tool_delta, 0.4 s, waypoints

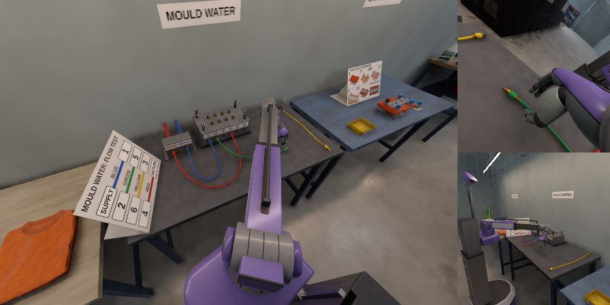R 313 720 741, 10 99 5, 55 -1 -83, 36, tips 15 22 122, 24 73 123, 6 73 123, -9 32 78, -19 32 71. Base. Camera 808, 0 75 67, 100 0 0

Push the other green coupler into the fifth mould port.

R539526535495501517501t500499500i500501500r500500500l502501500 B500500500
